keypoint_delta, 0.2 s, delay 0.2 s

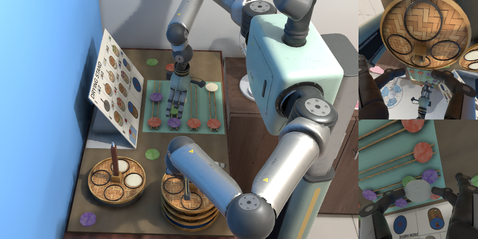R 33 1222 1328, -2 100 1, -27 0 -96, 51, tips 0 -35 132, 23 82 143, 0 34 134, -23 91 139. L 66 1146 904, 18 86 48, -98 15 10, 49, tips 0 35 130, 23 -103 129, 0 -32 132, -23 -103 129. Camera 1332, 2 71 71, 100 -2 0

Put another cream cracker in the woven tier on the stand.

R472489387505500484493500520t500503499i500500500m500494498r500501500 L500500499495501501504500500t500500500i500500500m500500500r500500500
